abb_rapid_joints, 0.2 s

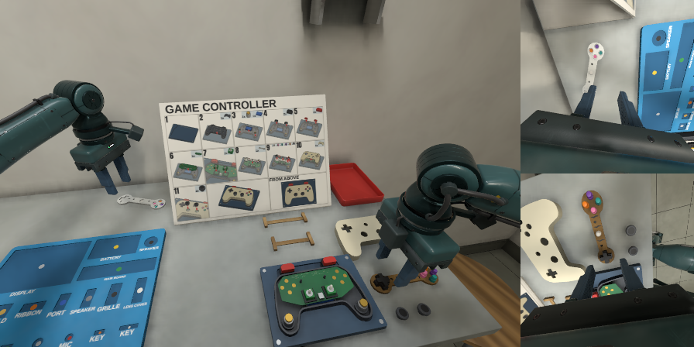R joints 74 62 -72 126 -94 97 -37, 362 -241 67, 0 0 -100, -99 -16 0, 45. L joints 81 45 -68 68 78 -102 -79, 565 348 100, 0 0 -100, -98 17 0, 40. Torso joints 255. Base. Head 0 36. Camera 117 0 449, 81 0 -58, 0 -100 0
T_ROB_R: MoveAbsJ [73.5,62.5,-72.1,126.1,-94.2,97.0,-37.1], vmax, fine, tool0;
T_ROB_R: g_MoveTo 45.1;
T_ROB_L: MoveAbsJ [80.8,44.5,-67.7,67.7,77.8,-101.9,-79.4], vmax, fine, tool0;
T_ROB_L: g_MoveTo 40.0;
Set_torso [254.7];
Set_base [0.0,0.0,0.0];
Set_head [0.0,35.5];

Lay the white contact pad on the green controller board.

T_ROB_L: MoveAbsJ [80.7,44.1,-67.8,67.1,77.6,-101.6,-79.6], vmax, fine, tool0;
Set_base [0.2,0.1,0.0];
